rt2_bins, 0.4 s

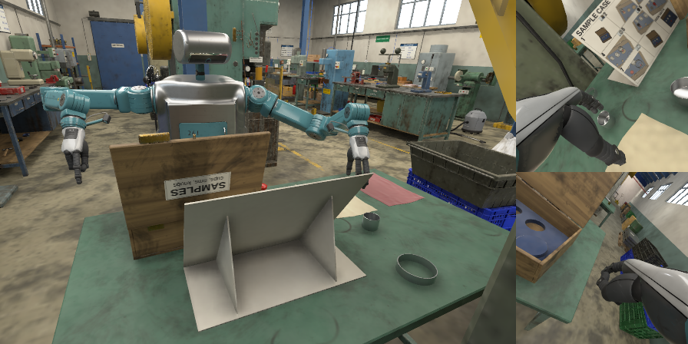R 418 -386 159, 0 0 -100, 100 -2 0, 0, tips 33 78 95, 29 110 121, 6 40 64. L 551 471 136, -1 -1 -100, -99 17 1, 87, tips 15 2 125, 21 -98 126, 4 -101 125. Base. Camera 1305 -43 502, -90 22 -38, 23 97 2

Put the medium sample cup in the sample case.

0 128 128 128 128 128 128 255 128 128 128 128 128 128 128 128 128 178 143 108 128 126 117 61 128 121 128 128 132 128 128 132 128 128 128 128
